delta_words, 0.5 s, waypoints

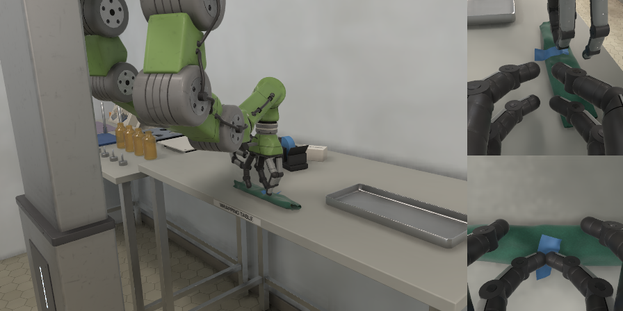R 67 402 1111, -7 100 -6, -62 0 78, 65, tips 18 -41 146, 18 41 147, -18 7 145, -18 -6 145. L 44 369 1251, 40 40 -82, -90 0 -44, 10, tips 19 13 147, 18 -13 146, -18 -12 147, -18 12 147. Base. Camera 1321, -1 27 96, 100 4 0

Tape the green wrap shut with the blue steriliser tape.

R right 13 away 10 tipnear 1 tipleft 1 open 1t500500500i500500500m500500500r500501500 L right 0 close 1t500499499i500499500m500500500r500500500 B500500500
